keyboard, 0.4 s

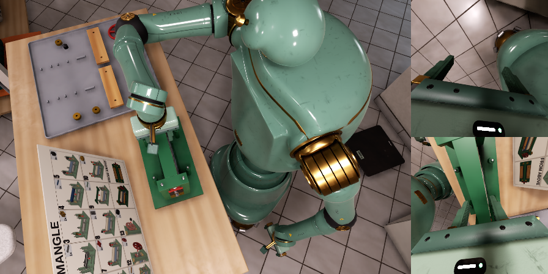R -124 726 326, 0 100 -1, -95 -1 -31, 46. L 311 1342 102, -1 100 -1, -35 0 94, 110. Base. Camera 1765, 1 91 42, 100 -1 0

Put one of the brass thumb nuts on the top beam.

R> a58 r25 w39 q16 x8
